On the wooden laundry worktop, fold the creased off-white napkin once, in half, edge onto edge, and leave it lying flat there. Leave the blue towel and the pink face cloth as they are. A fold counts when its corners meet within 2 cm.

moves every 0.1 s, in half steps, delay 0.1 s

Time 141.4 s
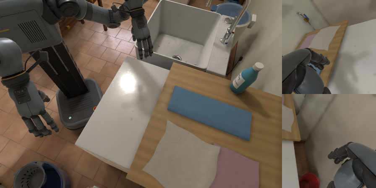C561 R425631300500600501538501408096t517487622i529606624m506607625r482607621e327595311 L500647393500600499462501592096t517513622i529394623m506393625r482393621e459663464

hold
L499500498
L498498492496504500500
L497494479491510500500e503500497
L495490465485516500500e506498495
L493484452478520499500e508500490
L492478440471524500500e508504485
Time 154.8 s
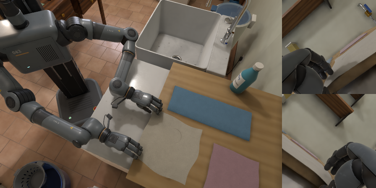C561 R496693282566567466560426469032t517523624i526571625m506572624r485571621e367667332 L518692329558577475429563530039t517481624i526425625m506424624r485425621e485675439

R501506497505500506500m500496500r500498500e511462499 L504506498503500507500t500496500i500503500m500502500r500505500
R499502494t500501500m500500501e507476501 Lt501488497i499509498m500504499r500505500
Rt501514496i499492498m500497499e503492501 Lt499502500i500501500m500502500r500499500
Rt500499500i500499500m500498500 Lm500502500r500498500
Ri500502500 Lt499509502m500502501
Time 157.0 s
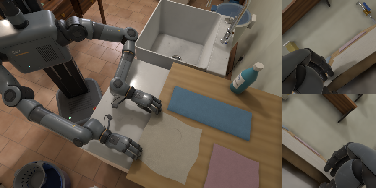C561 R496695282563570467562429467022t517529623i525567624m506568625r486564621e369661332 L518692329557578476428562530030t517475623i526429625m506428625r486433621e485675439

R496504502t500498500i500501500m500499500r500501500e491504491 L489508505497500488500t500500501i500502500m500503499r500499500
R496504502t500503500i500498500r500499500e492506493 L491506504498500490500t500498500m500502499r500501500
R496504502t500497501i500499500m500498500r500503500e492504493 L493504503497500493500t501489497i499508498m500505499r500501500
R496504502t500502500r500499500e492500493 L495502503t500498500i500505500m500504500r500502500
R498502501t501512496i499492498m500494498r500498500 L496498502499500498500m500504500
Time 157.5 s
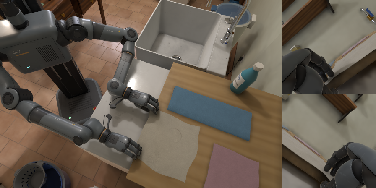C561 R496695283563570467562429467021t517531623i525568625m506569625r486564621e367663330 L516693330565571473434570527021t517469623i525431624m506431624r486435621e484676440

R498500501t500502500i500496500m500494499 L496498502t499502502i500498500m500504500r500503500
R498498501i500497500m500495500 L498496501m500505500
R499496498t499496502i500497500m500496500r500497500 L499494498t500497500m500505500r500505500
R499494498t500500501i500496500m500495500 L501492497t500497500m500505500
R500492500t500502501m500494500r500496500 L502490499t500496500i500499500m500505500r500505500
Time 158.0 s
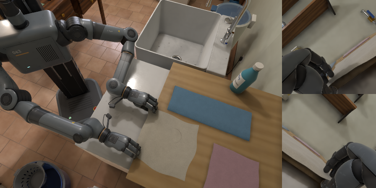C561 R495694283563570467562429467014t517533623i525564624m506564625r486561621e366662329 L515692330565571473435571527017t517467624i525432624m506437625r486439621e484676440

R500490500t500503500i500496500m500495500 L500488500m500505500
R500486500t500504500i500496500m500494500r500495500 L500488500t501489496i499507499m500503498r500499500
R500488500t500505500i500496500m500494500r500495500 L500488500t503476489i499515496m500507496r500499500
R500490500i500496500m500494500r500494500 L500490500t500499501i500502501m500504501r500506500
Rt500504500i500495500m500494499r501494500 Lt499510504i500498502m500502502r500506500
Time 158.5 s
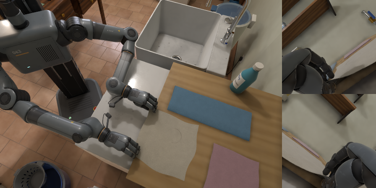C561 R496691283563571467563429467003t517537624i524558625m506555625r487555621e366660329 L515689330565571473435571527000t518455620i525437623m506444623r486442621e484675440

R500496500t500506500i500495500m500493499r500494500 L500498500t499500500i500502500m500501500r500500499
R496492500501500502500t500507499i499495500 L496492502503500505500t502480491i499515495m500506496r500500499
R490486502502500504500t501503499i499494499 L493484503506500513500t505466482i498521492m500509495
R485476507503500507500t501508498m500496498 L486474504509500520500t505471484
R481470507504502509500t502522492i499489495m500493496 L484466508509500524500e507480492
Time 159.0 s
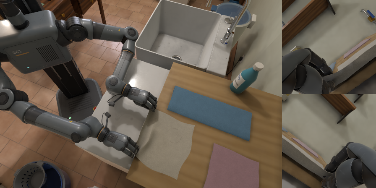C561 R495689283562572468563430467000t517537625i524553626m506551626r487547621e364659327 L515686330562574474431567529000t517455621i525440623m506446624r487446620e485674440

R479470507504500509500t504535485i499483492m500489494 L484466508509500524500
R483474506503500507500t506542478i498478489m500486492 L485470507510500522500
R490484502 L490482502
R496496500501500502500
hold
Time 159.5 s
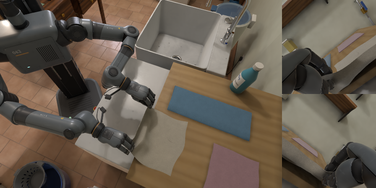C561 R490682285557576470568435465000t517541624i524552625m506552626r487547621e359654322 L510679332546586480420550534000t517454621i525440624m506446624r487446620e486671437

Lm500510495
hold
hold
L501500502501500502500
R500500500
hold
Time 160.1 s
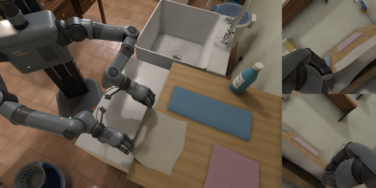C561 R490682285557577470568436465000t517541624i524552625m506552626r487547621e359653322 L510679332546587481420549534000t517454621i525440624m506446624r487446620e486671437

hold
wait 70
R490500516501504502500 L502500510503508505500
R480500533502508504500 L505498520505516511500
R475496545503510505500 L505496529507522515500
R472496548503512507500 L505494531509524515500
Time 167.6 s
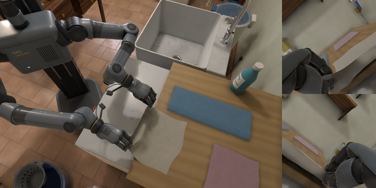C561 R488682289554578469568437461000t517541624i524552625m506552626r487547621e357655320 L511679335539590480420544541000t517454621i525440624m506446624r487447620e486670442

R470498549505514506500 L505496531509526515500t505473485
R470498549505514506500 L507498530509526515500
R472498548503512505500 L509498529511524515500e487498535
R473498546503512505500e493484494 L508496527512524512500
R475500540505510506500e497468495 L506496523510522511500
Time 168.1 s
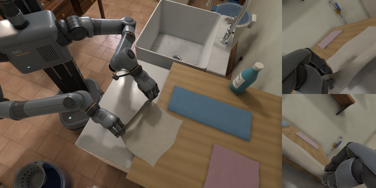C561 R479681303546582466566442451000t517542624i524553625m506552626r487547621e352657318 L512679343521596481428528564000t516453621i525439624m506445624r487446620e482669454

R479500532503508505500e504466498 L507496519509518509500m500511495
R488500517502506504500e502478499 L506498513
R495500503 L503500505503502501500r500501501
Li498519492
Lr500501500
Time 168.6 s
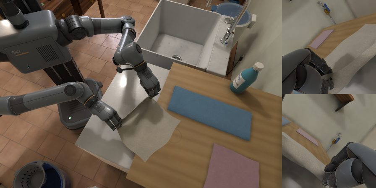C561 R476681309542584465564445447000t517542624i524553625m506552626r487547621e352651317 L513679346514598484435521573000t516453621i525439624m506445625r487447621e481669457

hold
hold
hold
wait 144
R514494478497496499500 L518494483504496505500
R531488462497494497500 L536488463508492507500
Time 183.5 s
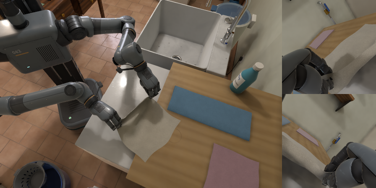C561 R476681309542584466565445447000t517542624i524553625m506552626r487547621e352651317 L513679346514598484435521573000t516453621i525439624m506445625r487448621e481669457

R541486450497492497500 L548486451510492508500
R544486449496490495500e524480513 L552486450511490510500
R543486451495492494500e529476515 L551484454510490508500
R541490455497494493500e531488519 L549488458508494507500
R536502459495496494500 L544500462505496506500
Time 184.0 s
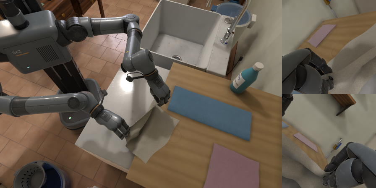C561 R487678298547581466566442453000t516542624i524553625m506552626r487547621e358647321 L524675334505600495429508570000t516453621i525439624m506445625r487448621e488655441

R532514463494498492500 L539514466504498505500
R530524469495500494500e532508527 L537524470506498504500
R525528473496500495500e533500529 L532528474505498502500
R520526476e531500530 L527526478503498503500
R515520480e530504530 L523524483503498503500
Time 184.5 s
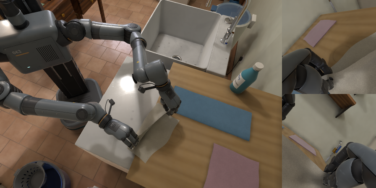C561 R496682289552577464564437456000t516543624i524553625m506552626r487547621e367647328 L533679325499600500428499569000t516453621i525439624m506445625r487448621e490658426

R514518483499500498500e527504529 L520520486
R510516484e524504528 L517516490503498501500
Re515502517 L511508495
L506504499
R498498496 L503498503501500497500
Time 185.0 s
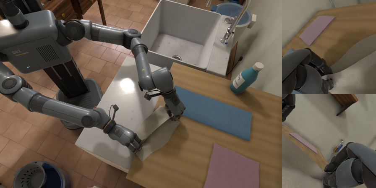C561 R499687286553577464563436456000t516543624i524553625m506552626r487547621e374648335 L537684321496600502428496569000t516453621i525439624m506445625r487448621e489660419

hold
hold
R500500491497498499500 L504500498502500499500
R501500488497496497500t507537480i498478489 L504500494502504499500
R501500488498498496500t505528486i499484492m500490494r500503500 L506500493t504481491i499516495m500508496r500499500
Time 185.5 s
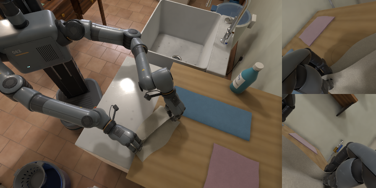C561 R499687286553577464563436457000t516543624i524553625m506552626r487547621e374648336 L537684321497600502428496570000t516453621i525439624m506445625r487448621e489660419

R504500489t502512495i499493497m500495497r500504500 L506498493t502499499i499508498m500501498r500495500
R503498492497500499500t501495499i500505499m500505498r499510500 L506498495503498501500t501511502i500502500m500496499r499493500
R504496494t501491499i501506499m500507498r499508500 L505498497503498503500t500513502i500501500m500496499
R503498497t501491500i501506499m500507498r499508500 L504498498503500501500t500513503
Ri500504500m500504500e497508499 Lt500506501
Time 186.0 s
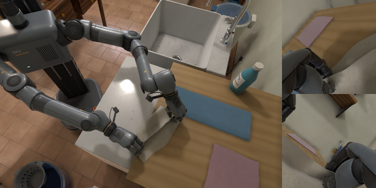C561 R500687283554575463563434458001t517539623i524556624m506556624r487556621e376649339 L539684319495600504429494570003t517461622i525441624m506442624r486441621e489660415

Rt500499501i500501501m500501501 Lt500501500
R499498498t500497500i500503500m500503500r500504500 Lt500502500i500496500m500497500r500496500
R502498499499500498500m500503500 L503496497502500504500
R502498499i500502500 L503496497503500503500
R502498499e501506506 L501500497
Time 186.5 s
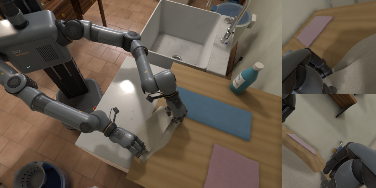C561 R501687284555575463562434459014t517531623i525562624m506562624r486562621e377650339 L539684319494600505430492571014t517468624i525438624m506438624r486438621e489660414

Re497510497
Rt500497500i500503500m500503500r500504500 L500500500t500503500i500498500m500497500r500498500
R501496497 L504498498501500502500t500504500i500497500m500496500r500497500
Rt500497500i500503500m500503500 L507498497502500504500i500497500r500497500
R503498501 L505498496
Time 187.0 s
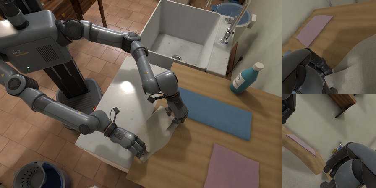C561 R501686283555575463562433459020t517528623i525565625m506565624r486566621e377651340 L540684318494600506430491571019t517471624i525435624m506435624r486435621e489659412

Re497504499
hold
R499496498499500498500t500496500i500503500m500503500r500503500 L504494498503500501500t500503500i500497500m500497500r500497500
R503490497497498495500 L511488490503500503500
R503484497497500495500t500495500i501505500m500505500r500505500 L513484485503500503500t500505500i500495500m500495500r500495500
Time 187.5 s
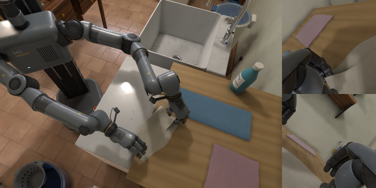C561 R501686283556574463562433459024t517526623i525567625m506567624r486567621e377652340 L541683318492599508430489570024t517473624i525433624m506433624r486433621e488659409

R503480497496500495500t500496500i500504500m500504500r500504500 L511480486503500503500t500504500i500496500m500496500r500496500
R501472497496500495500t500496500i500505500m500505500r500505500 L508472490500500500500t500505500i500496500m500496500r500496500
R498466501497500495500e486488480 L503464497497500497500i500497500m500497500r500497500
R498460501t500497500i500503500m500503500r500503500e491478480 L498460501495500494500t500504500i500497500m500497500r500497500
R498460501e496478491 L499460503494500492500
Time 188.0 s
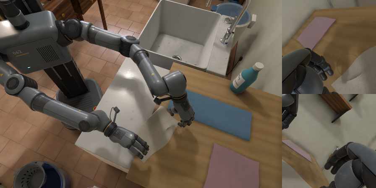C561 R502679282559570461559429461037t517520623i526574625m506574624r485574621e376649338 L543677315491599509430487570037t517480624i526427625m506427624r485426621e487655402

R498470501e497482493 L499472503495500494500
R500488500 L500484500i500499500r500499500
L500496500
R500500500
R500498500499500498500
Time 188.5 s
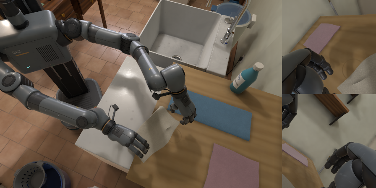C561 R502673282560570461558428461041t517518623i526575625m506576624r485576621e375646337 L543670315495600505430493571041t517482624i526424625m506425624r485424621e488654404

hold
R498500501
hold
hold
hold
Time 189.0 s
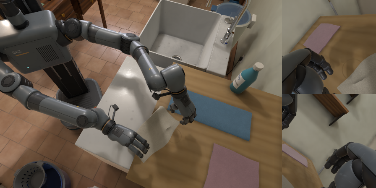C561 R502673282560569460558428462041t517518623i526575625m506576624r485576621e375646337 L543671315495600505430493571041t516482624i526424625m506425624r485424621e488654404

hold
hold
R498498501
hold
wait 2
R476484505503498507500e465482459 L479506479496502495500t500499500r500501500
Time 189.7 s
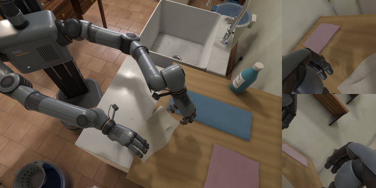C561 R502673282560569460558428462041t517518623i526575625m506576624r485576621e374646336 L543671315495600505430493571041t516482624i526424625m506425624r485424621e488654404

R448472511509496514500e431464426 L457512456491504491500t500498500i500502500m500502500r500502500
R429472513509496515500e418460428 L441512439489508490500t501494499m500501500
R425476515510496517500 L436512433486510489500t500498500m500502500r500502500
R424482513512498516500 L438516432485508487500t500496500i500502500r500502500
R422488512512498516500 L438518432486508489500t501489498i499507499m500503499r500503500
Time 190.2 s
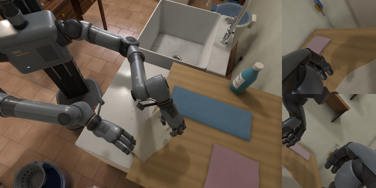C561 R486666285552578467567438459041t517518623i526576625m506576624r485576621e359638322 L530674301504600495434506575036t517479623i526426625m506426624r485426621e487658403

R420492508510498517500 L442518437487508491500t500499500i500501500m500500501
R418492505509500515500 L447518443487508491500t500494499i500504500m500503500
R425494504509500514500 L457518456490506493500t499505501i500499500m500501500
R438494504508500512500 L470520470494504496500m500502500e494510492
R466496503506500508500 L483528483497502497500i500499500
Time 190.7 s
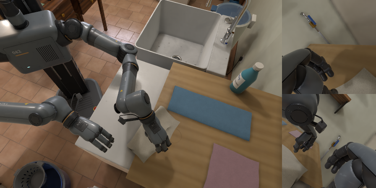C561 R465664288542587474574450454041t517518623i526576625m506576624r485576621e339631313 L517679285512598485440519578028t517474623i526430624m506429624r485429621e484665398

R489500501 L491536491
R500500500 L496540495
R500500500 L499534498
L502520499
L505510497
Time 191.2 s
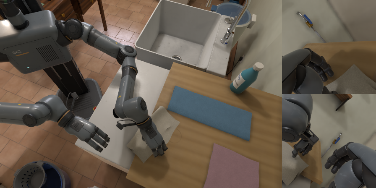C561 R463664288540588475575453454041t517518623i526576625m506576624r485576621e336630312 L515687283513598483441521578031t516477623i526430624m506430625r485429621e483668398

L512510492
L517510490
L521510488
L526510486t500501501
L532510483
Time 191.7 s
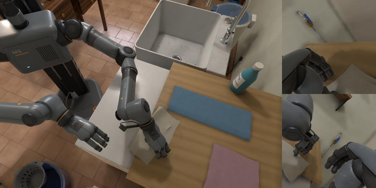C561 R462664288540588475575453454041t517518623i526576625m506576624r485576621e336630312 L518687281512598483441520578031t517477623i526430624m506430625r485429621e482668395

L534510482
L535510481
L537510481
L535510480
L533510480
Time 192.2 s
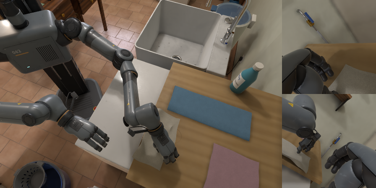C561 R462664288540588475575453454041t517518623i526576625m506576624r485576621e336630312 L527687276512598484441520578031t517477624i526430624m506430625r485429621e479665388

L530510484
L525510486
L516510492t500500499
hold
hold
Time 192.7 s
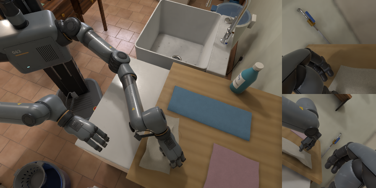C561 R462664288540588475575453454041t517518623i526576625m506576624r485576621e336630312 L532687273512598484441520578031t517477623i526430624m506430625r485429621e475661380

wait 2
Lt500500501
R503502497
hold
L502510499
hold
Lt499501500
hold
L502510495499500498500
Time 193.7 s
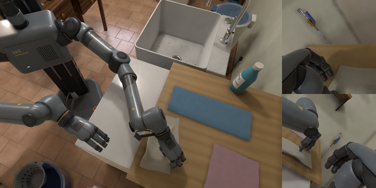C561 R462664288540588475575453454041t517518623i526576625m506576624r485576621e336630312 L532687273512598483441521578030t517477624i526430624m506430625r485429621e475661380

L504508489494500496500
L505508482490500493500
L506508480490500492500
R501502497 L506508480490500492500t501501501
L505508482490500492500
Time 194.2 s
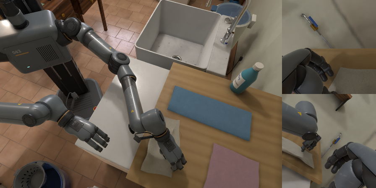C561 R462664288540588475575453454041t517518623i526576625m506576624r485576621e336630312 L533686269517596477442529576031t516477623i526430624m506430625r485429621e475662380

L502508486493500494500
Lt502501500
hold
hold
hold
L502492499
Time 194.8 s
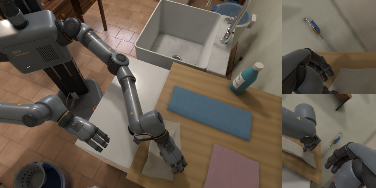C561 R462664288540588475575453454041t517518623i526576625m506576624r485576621e336630312 L534686266520594473443534575030t517476623i526430624m506430625r485429621e474663379

L502474499t501503500m500499500
L496460506t500502500
L489456518503500501500i500499500r500499500
L484456536503500503500t499500500m500499500
L476456549506500504500t499501500i500498500m500498500r500498500e533492553
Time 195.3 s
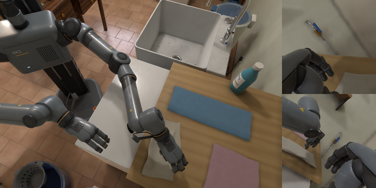C561 R463664287540588475575453453041t517518623i526576625m506576624r485576621e336630312 L533679268520594474443533575033t518478624i526429624m506429625r485429621e476661381

L470456560508500507500
L468456568510500508500t500502500i500498500m500498500r500498500
L463456572510500508500
L461456573510500508500t500502500i500498500m500498500r500498500
L463458572510500508500
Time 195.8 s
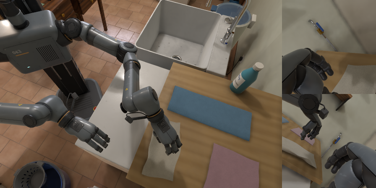C561 R463664288540588476575453454041t517518623i526576625m506576624r485576621e336630312 L525667285515597480441525577037t517480624i526427624m506426625r485426621e485660396

L466462569510500508500t500502500i500498500m500498500r500498500
L469466561510500508500m500499500
L474470549508500507500
L485484529
R500500500 L495496509503500503500
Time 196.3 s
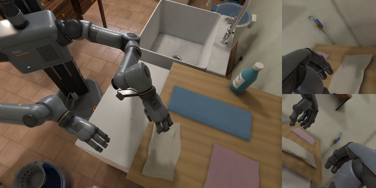C561 R463664288540588475575453454041t517518623i526576625m506576624r485576621e336630312 L516657303509599488440516578041t517482624i526425624m506424625r485424621e489656408

hold
hold
hold
hold
hold
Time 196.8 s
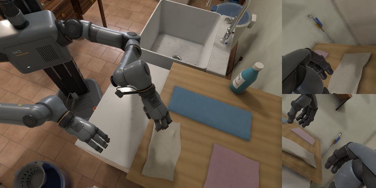C561 R463664287540588475575453454041t517518623i526576625m506576624r485576621e336630312 L515657304508599489439514578041t517482624i526425624m506424625r485424621e489656409

hold
hold
hold
hold
hold
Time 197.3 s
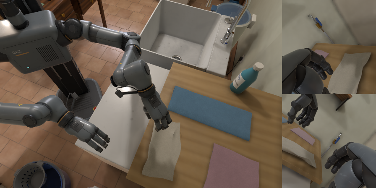C561 R463664288540588475575453454041t517518623i526576625m506576624r485576621e336630312 L515657304508599489439514578041t517482624i526425624m506424625r485424621e489656409

done
